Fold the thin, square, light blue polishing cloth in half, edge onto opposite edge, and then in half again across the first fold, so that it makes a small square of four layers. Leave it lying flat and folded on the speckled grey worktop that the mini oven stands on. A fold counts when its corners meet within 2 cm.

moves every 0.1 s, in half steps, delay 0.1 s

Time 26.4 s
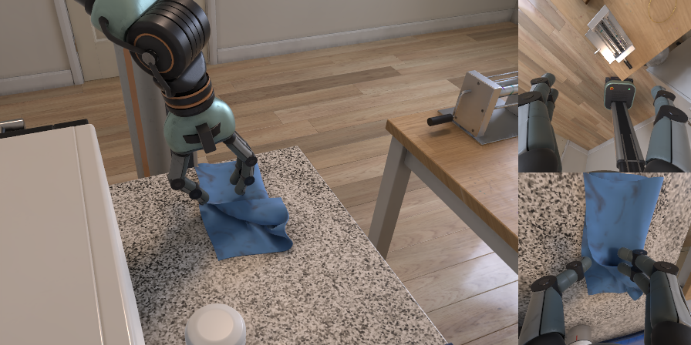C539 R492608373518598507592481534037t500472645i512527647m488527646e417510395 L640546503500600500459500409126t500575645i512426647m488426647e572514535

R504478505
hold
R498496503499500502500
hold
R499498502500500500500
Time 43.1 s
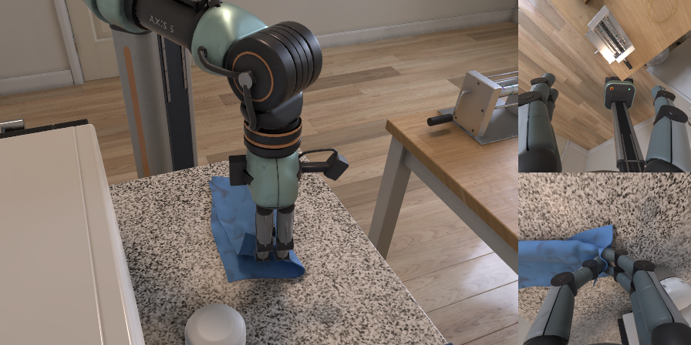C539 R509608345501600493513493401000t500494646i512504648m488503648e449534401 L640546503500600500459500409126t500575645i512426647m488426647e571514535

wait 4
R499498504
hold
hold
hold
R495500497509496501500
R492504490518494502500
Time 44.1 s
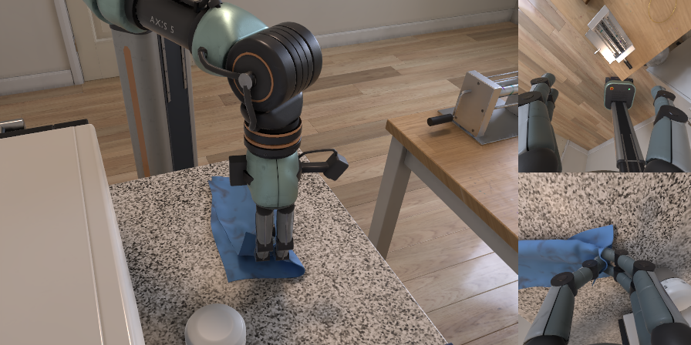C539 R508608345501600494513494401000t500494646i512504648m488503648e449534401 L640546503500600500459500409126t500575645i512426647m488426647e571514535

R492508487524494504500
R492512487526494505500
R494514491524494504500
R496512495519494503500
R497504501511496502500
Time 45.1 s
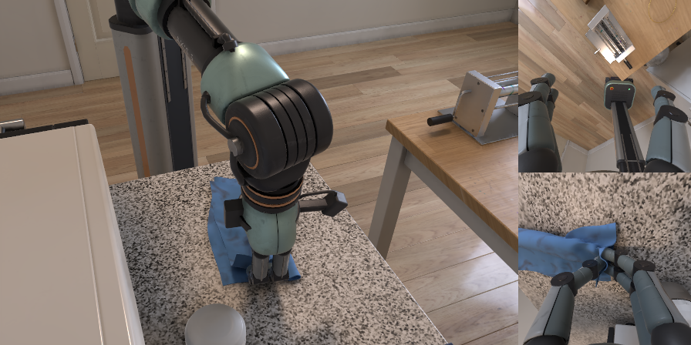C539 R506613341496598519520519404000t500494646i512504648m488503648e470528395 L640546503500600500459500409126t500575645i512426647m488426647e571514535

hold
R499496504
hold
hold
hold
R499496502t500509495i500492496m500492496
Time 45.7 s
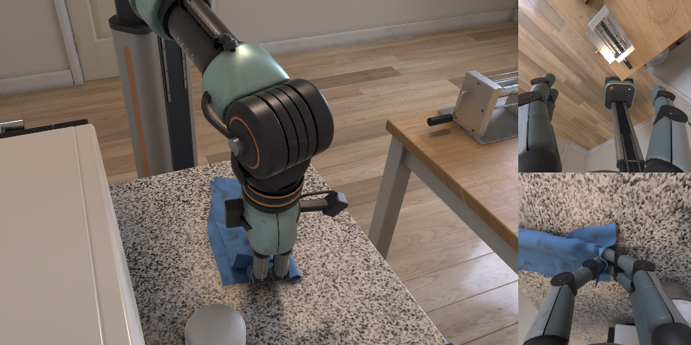C539 R506613341496598519520519404000t500494646i512504648m488503648e470528395 L640546503500600500459500409126t500575645i512426647m488426647e571514535

R498496499t500498498i500503498m500503498
R501496498t500487499i500514499m500515499
R499494497t500484500i500517499m500518499
R499494497t500485500i500516500m500517500
R498496499t500493500i500508500m500509500
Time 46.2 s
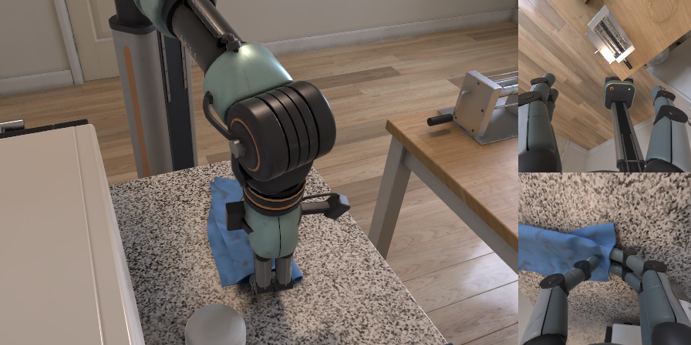C539 R507612340496598519520519404022t500479645i512518646m488518646e472526394 L640546503500600500459500409126t500575645i512426647m488426647e571514535

R500494500t500498500
R498494499
R499492497
R500490500
R498476506497500501500
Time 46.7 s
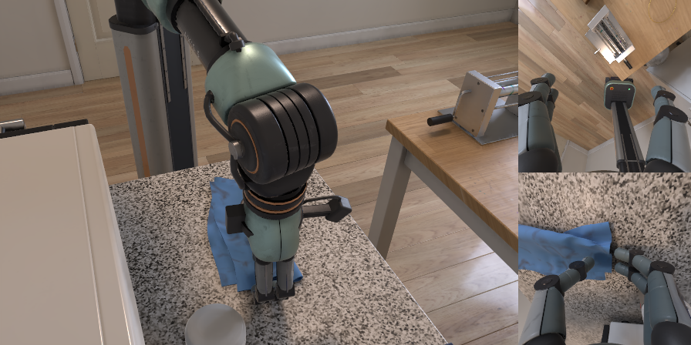C539 R507612338497598519520519404027t500477645i512521646m488522646e474524393 L640546503500600500459500409126t500575645i512426647m488426647e571514535

R494462513496502499500t500497500i500504500m500503500
R491460525494502498500t500494500i500506500m500505500
R489468538492504497500t500495500
R491474547491504499500
R491476554489504498500
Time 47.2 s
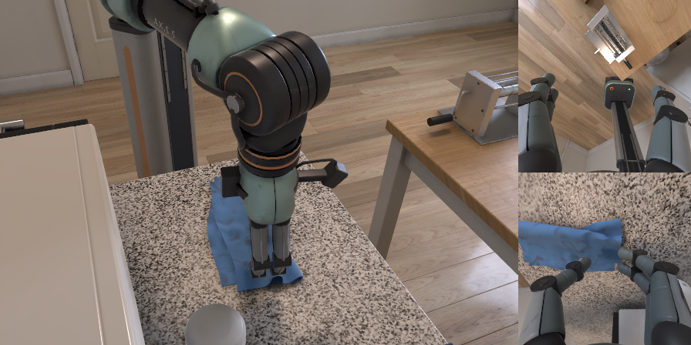C539 R505604344497599513518513402036t500473645i512526646m488526646e458530396 L640546503500600500459500409126t500575645i512426647m488426647e571514535

R488484564489504498500
R485492569489504498500
R486496565491504496500
R488500554492504497500
R491502542494502498500
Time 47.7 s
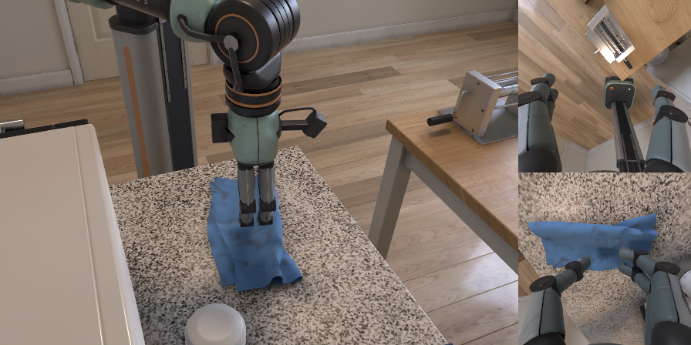C539 R502602360499600503514503401038t500472645i512527646m488527646e437529399 L640546503500600500459500409126t500575645i512426647m488426647e572514535

R496500528496502499500
hold
hold
hold
hold
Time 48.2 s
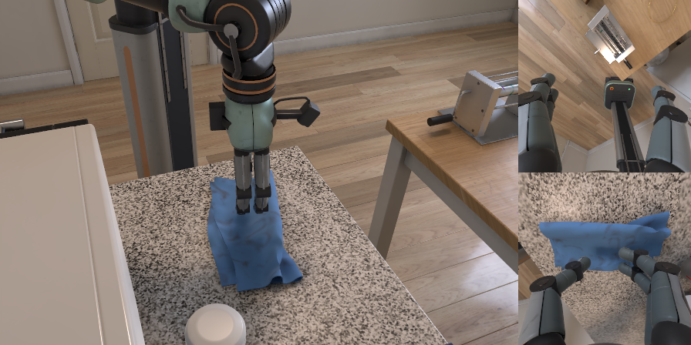C539 R502602364500600500513500401038t500472645i512527646m488527646e432529400 L640546503500600500459500409126t500575645i512426647m488426647e572514535

R501496496500516500500
R504496486500532500500t500507498i500495499m500495499
R506498480500536500500t500503500i500497500m500497500
R506498480498538499500t500506499i500495499m500496499
R507498483497538501500t500513496i500489497m500489497
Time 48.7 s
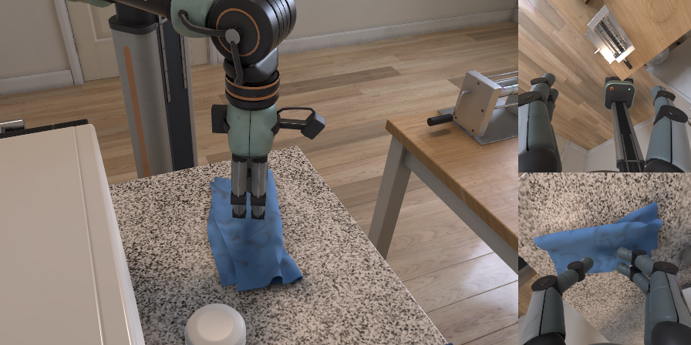C539 R503602361500600500491500400031t500476645i512524646m488524646e434530400 L640546503500600500459500409126t500575645i512426647m488426647e571514535

R506498484499538502500t500501500i500499500m500499500
R507498483500538500500t500506498i500495499m500495499
R505498482498538499500t500492503i500505502m500505502
R505498482497538501500
R507498483499538502500
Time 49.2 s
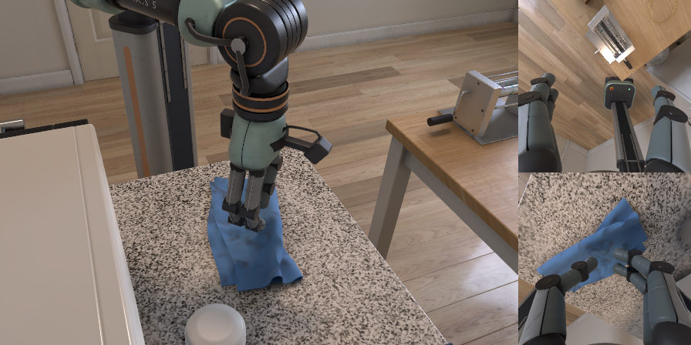C539 R505602355499600500456499410023t500480644i512520645m488520645e439531400 L640546503500600500459500409126t500575645i512426647m488426647e571514535

R507500483500538500500
R507502483498538499500
R507502483498538499500
R507502483499536502500
R507504483499538502500
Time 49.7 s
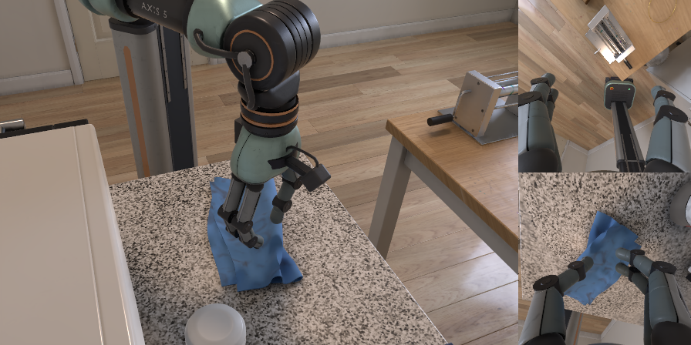C539 R507603350499600500427499432030t500476645i512523646m488523646e445532399 L640546503500600500459500409126t500575645i512426647m488426647e571514535

R504508486500538500500
R503510488498538499500
R505512489497536501500
R503516492499536502500
R502516494500538500500
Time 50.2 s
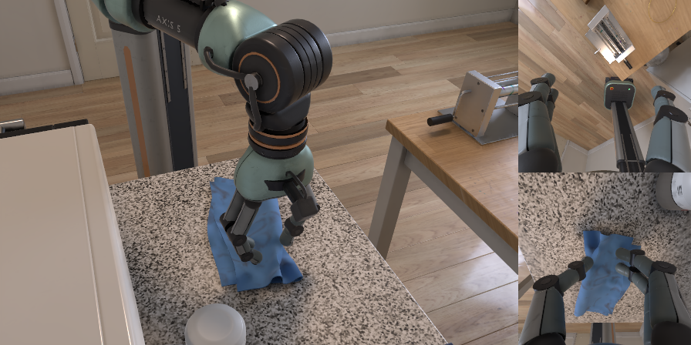C539 R509607345498600500408498462030t500476645i512523646m488523646e452534399 L640546503500600500459500409126t500575645i512426647m488426647e571514535

R501518498498538499500
R500520500497534501500
R499520502499522502500
R498518503
R499516504
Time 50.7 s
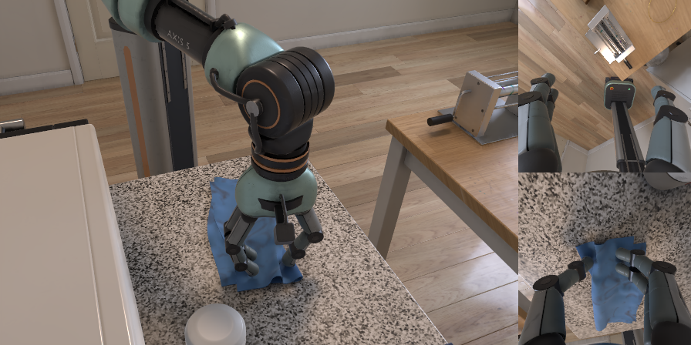C539 R509613344497600500401497489030t500476645i512523646m488523646e458535401 L640546503500600500459500409126t500575645i512426647m488426647e571514535

R498512503t500498500i500503500m500503500
R496504502498500499500
R492504502t500494500i500505500m500505500
R490504501t500493500i500505500
R490502501t500492501i500507501m500504501
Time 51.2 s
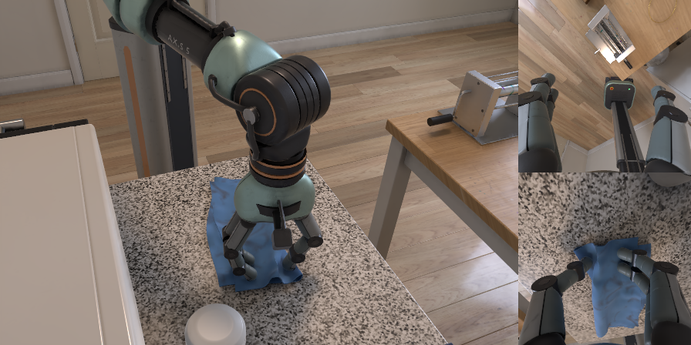C539 R509615344498600500401498489034t500474645i512525646m488526646e458536401 L640546503500600500459500409126t500575645i512426647m488426647e571514535

R490502501t500491501i500508501m500506501
R492502502t500490501i500509501m500508501
R491502503t500490501i500510500m500509500
R492502502501500498500t500491501m500508500
Ri500506500m500506500
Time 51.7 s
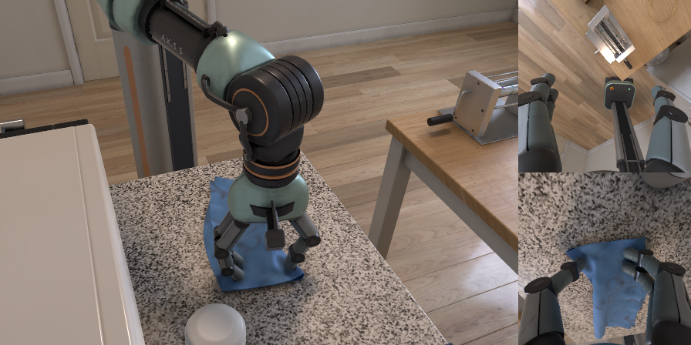C539 R507615344498600499401498489052t500465645i512535646m488533647e456535401 L640546503500600500459500409126t500575645i512426647m488426647e571514535

Rt500497500i500503500m500502500
Rt500505500i500497500m500496500
Rt500511498i500492499m500491499
Rt500516497i500488499m500487498
Rm500489498
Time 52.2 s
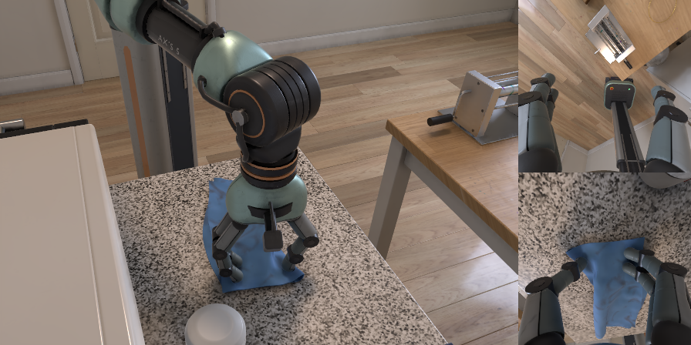C539 R507615344499600500401499489044t500470645i512532646m488531646e455535401 L640546503500600500459500409126t500575645i512426647m488426647e571514535

R497502505t500506499m500493499
Rt500501501i500496500m500496500 L498498503
Rt500499502i500498501m500499501
R498496503t500499501
R498484503t500495501i500504501m500504501
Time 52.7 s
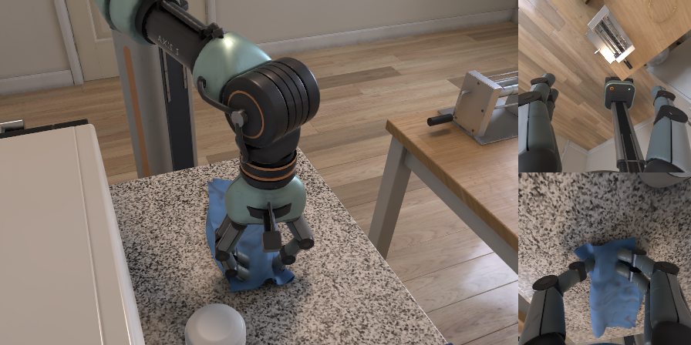C539 R507615344499600500401499489027t500478644i512524645m488522645e455535401 L640546503500600500459500409126t500575645i512426647m488426647e571514535

R498474503500494500500t500489501i500509501m500510501
R498470503500480500500t500486501i500511501m500513501
R498474506500468500500i500509501
R496476509500464500500
R494478513500462500500t500504500i500495500m500495500
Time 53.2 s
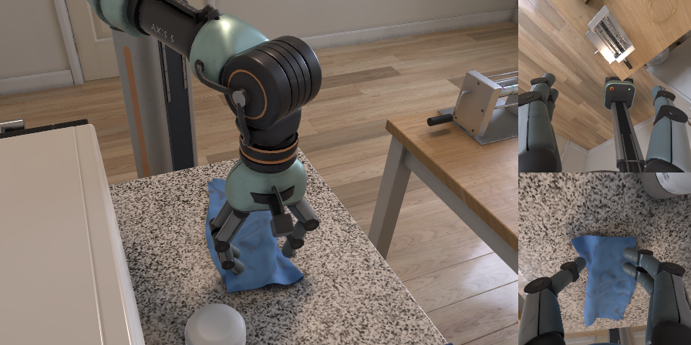C539 R506610344499600500404499473052t500465645i512534647m488534647e452534400 L640546503500600500459500409126t500575645i512426647m488426647e571514535

R494480516500462500500t500505500i500495500m500495500
R495484518501462498500i500495500m500495500
R494486520501464498500t500504500i500496500m500496500
R493488522500464500500t500504499i500496499m500497499
R493490522500464500500t500500501i500499500m500499500
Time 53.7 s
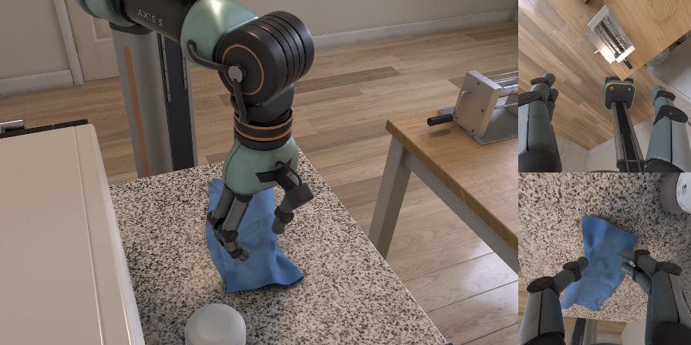C539 R505606348499600499419499441042t500470645i512529647m488529647e446532399 L640546503500600500459500409126t500575645i512426647m488426647e571514535

R493492522500462500500t500503500i500497500m500497500
R493494522500462500500t500500501i500499500m500500501
R493496522500464500500t500504499i500497499m500497499
R492496523503464499500t500501500i500501500m500501500
R492496523503464499500t500500501i500501500m500501500
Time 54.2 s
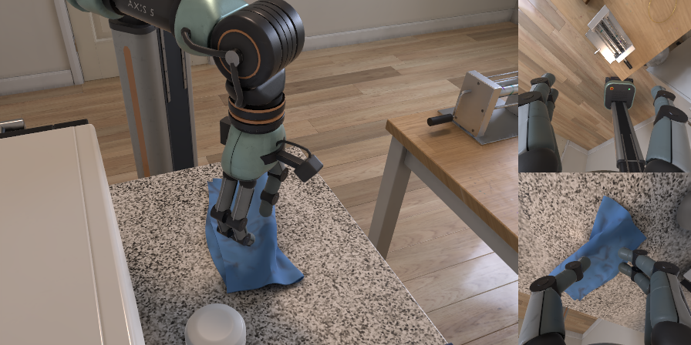C539 R504604354499600499445499417036t500473645i512526646m488526646e440532400 L640546503500600500459500409126t500575645i512426647m488426647e572514535

R493498522500464500500t500499500m500501500
R492498523500462500500t500499500
R493498524500462500500
R492500523500464500500
R493500522501464498500
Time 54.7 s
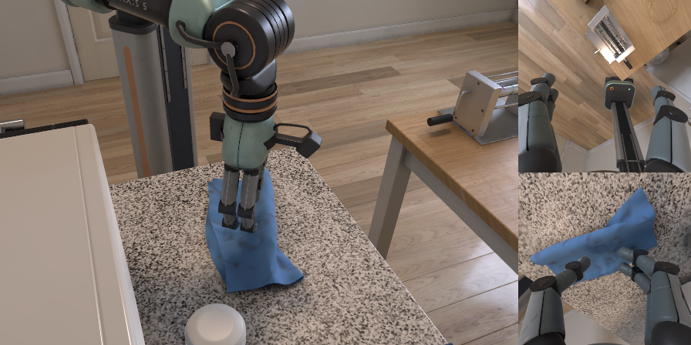C539 R502605359499600500477499403038t500472645i512527646m488527646e435531400 L640546503500600500459500409126t500575645i512426647m488426647e572514535

R493500522501464498500
R492502523500464500500
R493502522500468500500
R497500512500480500500
hold
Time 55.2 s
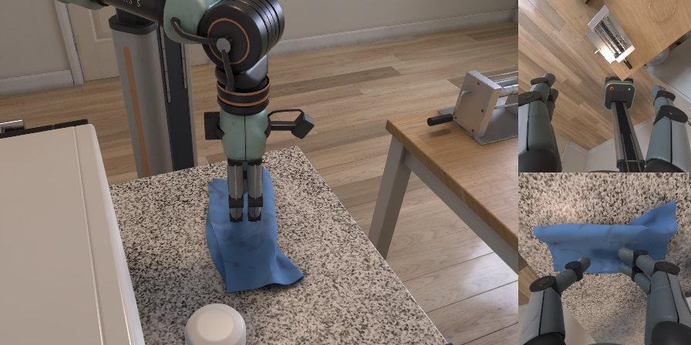C539 R500606364500600500509500400038t500472645i512527646m488527646e432530401 L640546503500600500459500409126t500575645i512426647m488426647e572514535

hold
R502514504498498499500
R505530503498494499500
R505534503497492501500
R505532503497492501500
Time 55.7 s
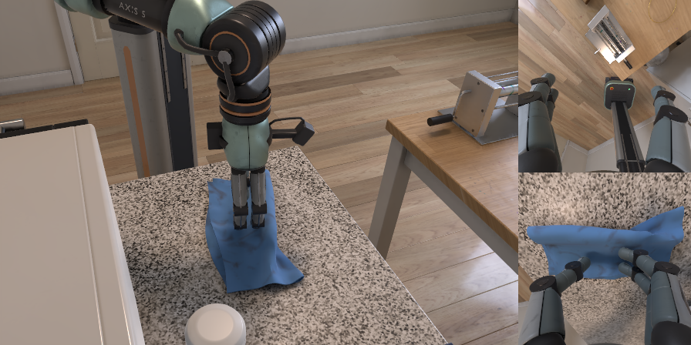C539 R501610364500600499513499401038t500472645i512527646m488527646e433533403 L640546503500600500459500409126t500575645i512426647m488426647e572514535

R502526504
R498518503
R499508502
Rt500503500i500496500m500497500
Rt500504500m500496500
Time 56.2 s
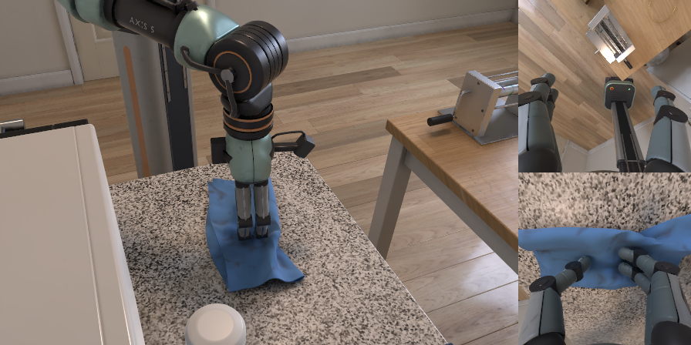C539 R502615365500600499516499401037t500472645i512527646m488527646e436537407 L640546504500600500459500409126t500575645i512426647m488426647e572514535

Ri500496500
Rt500504500i500496500m500496500
Rt500503501i500496501m500496501
Rt500503501i500496501
Rt500503500i500496500m500496500
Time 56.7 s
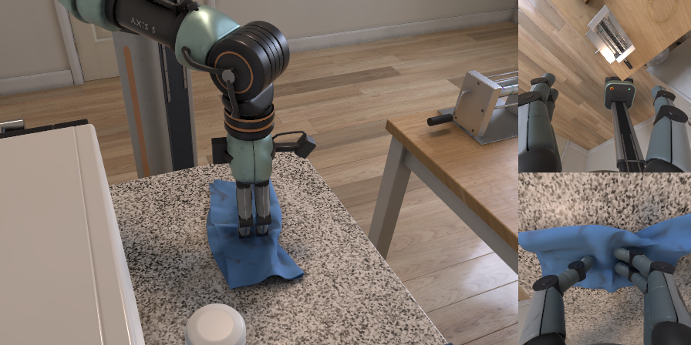C539 R502615365500600498516498401027t500477645i512521647m488521647e436537407 L640546504500600500459500409126t500575645i512426647m488426647e572514535

Rt500504500i500495500m500495500
Rt500504500i500494500m500495500
Rt500504500m500495500
Rt500504501i500495500m500495500
R496506502500500500500t500504501i500495500m500495500
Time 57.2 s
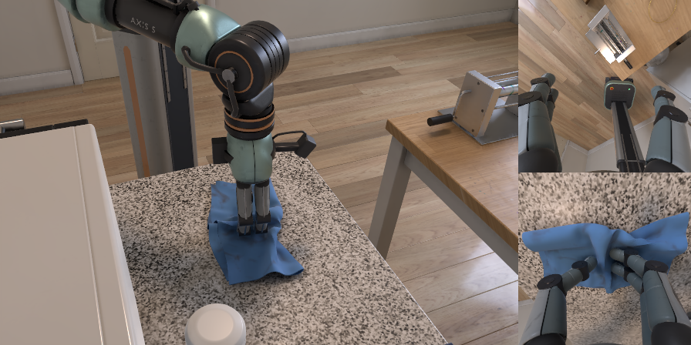C539 R502615365500600498516498401016t500482645i512514647m488516646e436537407 L640546504500600500459500409126t500575645i512426647m488426647e572514535

Rt500504500i500495500m500495500
R494506501t500504500i500495500m500495500
Rt500504500i500495500m500495500
Rt500504500i500495500m500495500
Rt500504500i500495500m500495500
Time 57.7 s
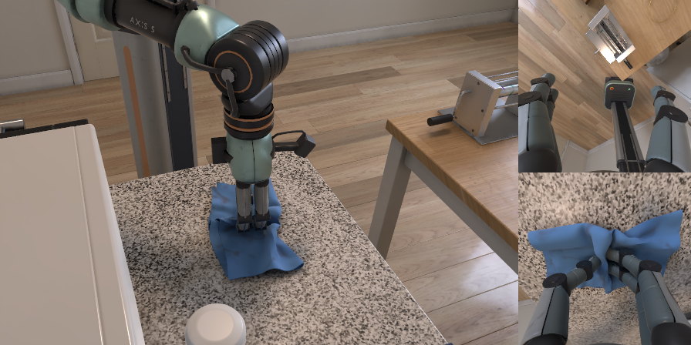C539 R502615365501600498516498401004t500487645i512508647m488509647e436537407 L640546504500600500459500409126t500575645i512426647m488426647e572514535

Rt500499500i500495500m500495500
Ri500499500m500495500
Rm500494500
Rt500505498i500495498m500496498
Rt500516493i500487494m500489494
Rt500525487i500480490m500483490
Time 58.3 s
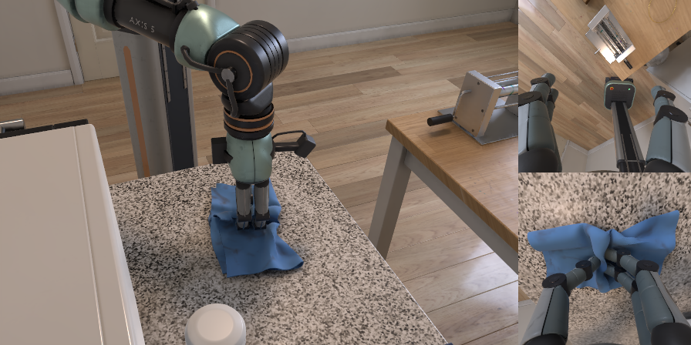C539 R502615364500600498516498401000t500488645i512505646m488503646e436537407 L640546503500600500459500409126t500575645i512426647m488426647e572514535

Rt500526485i500479488m500481489
hold
hold
Ri500480489
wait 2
R495490504
R497474505
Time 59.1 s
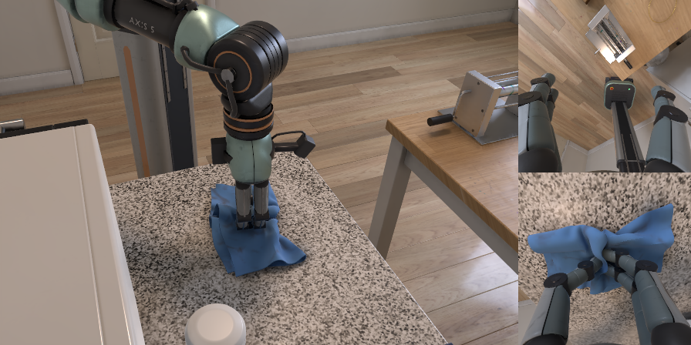C539 R502615365500600498516498401000t500489644i512504646m488502646e436537407 L640546503500600500459500409126t500575645i512426647m488426647e572514535

R497454508
R496440514
R494434523
R493436532
R491444539502500501500
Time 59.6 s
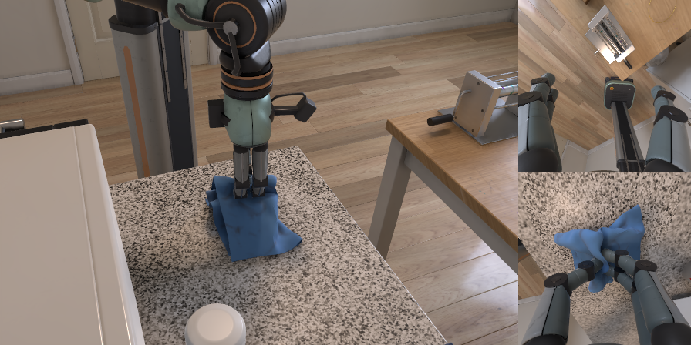C539 R501601368500600498516498401000t500490644i512503645m488502645e430529401 L640546503500600500459500409126t500575645i512426647m488426647e572514535

R490454544
R492464545503500499500
R493476543
R494488537
R494494530502500501500
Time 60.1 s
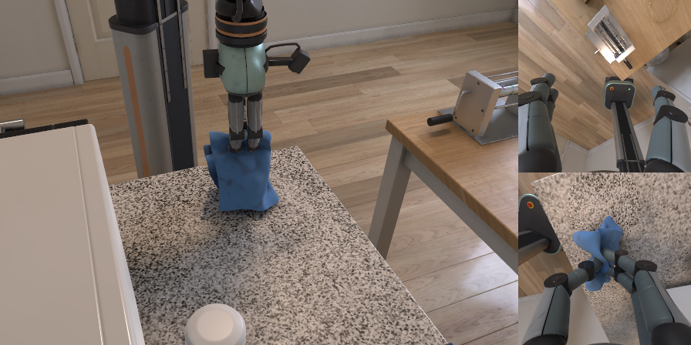C539 R500592379500600499516499401000t500490644i512503645m488502645e423517395 L640546503500600500459500409126t500575645i512426647m488426647e572514535

R493496517
hold
hold
R499498502
hold
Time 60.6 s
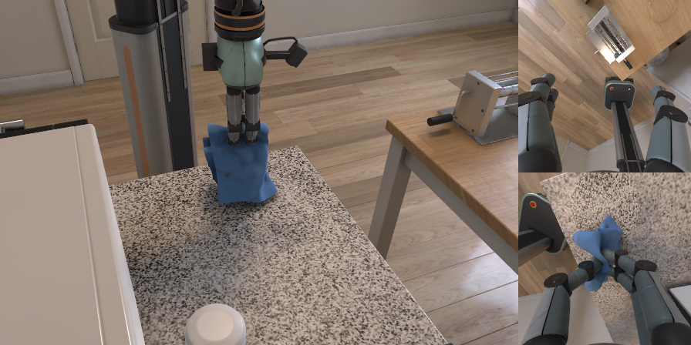C539 R499592382500600500516500401000t500490644i512503645m488502645e422516395 L640546503500600500459500409126t500575645i512426647m488426647e572514535

hold
hold
hold
hold
hold
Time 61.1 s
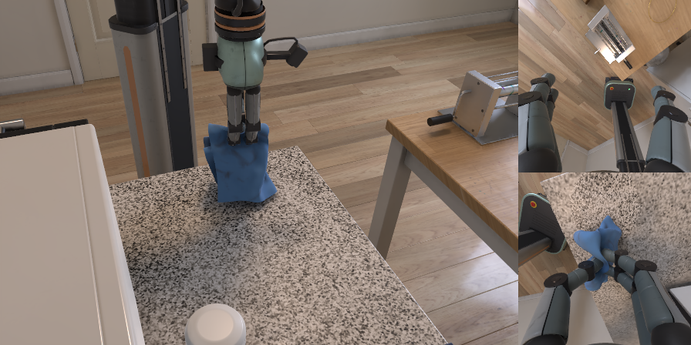C539 R499592382500600500516500401000t500490644i512503645m488502645e422516395 L640546503500600500459500409126t500575645i512426647m488426647e572514535

hold
hold
hold
hold
hold
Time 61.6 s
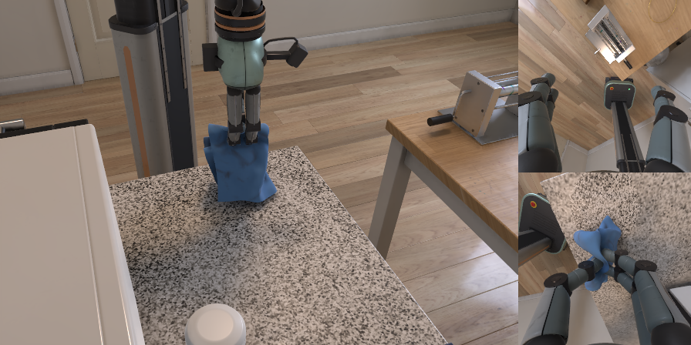C539 R499592382500600500516500401000t500490644i512503645m488502645e422516395 L640546503500600500459500409126t500575645i512426647m488426647e572514535

hold
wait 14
R499506494503500499500
R501514484
R504518476504500501500
R504520472506500502500
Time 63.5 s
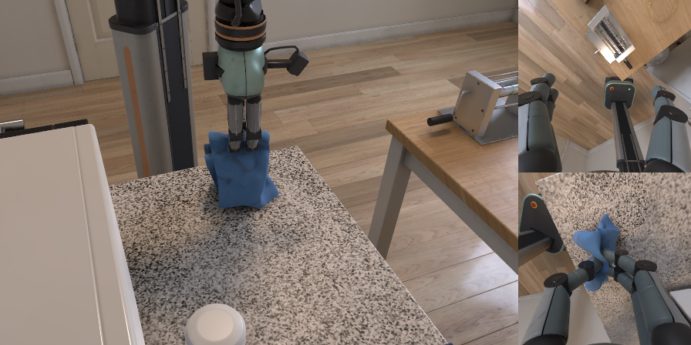C539 R499594379500600502516502401000t500490644i512503645m488502645e423518396 L640546503500600500459500409126t500575645i512426647m488426647e572514535

R503522466506500502500
R504522465506500502500
R504522462506500502500
R505522460507500500500
R506522458507500500500
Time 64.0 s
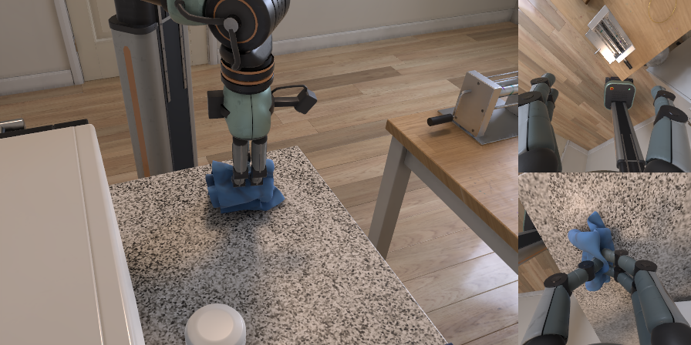C539 R501601369498600509516509402000t500490644i512503645m488502645e431527399 L640546503500600500459500409126t500575645i512426647m488426647e572514535

R507522457508500503500
R506524458508500503500
R507524461507500500500
R506524463504500501500
R504524465504500501500
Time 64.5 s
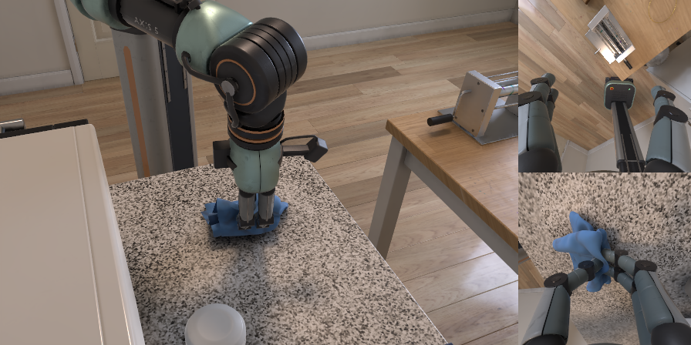C539 R503609356497598518516518403000t500490644i512503645m488502645e448533400 L640546503500600500459500409126t500575645i512426647m488426647e572514535

R503520466506500502500
R504518469506500502500
R504512472504500501500
R504508476502500501500
R501502488502500501500
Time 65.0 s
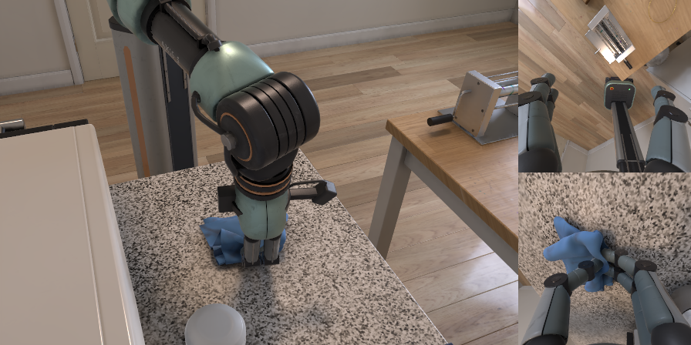C539 R504613348497597524515524404000t500490644i512503645m488502645e462532397 L640546503500600500459500409126t500575645i512426647m488426647e571514535

hold
R498498503
hold
Rt500524487
R499498502t500518491i500487493m500488493
R498498499t500503497i500503498m500504498
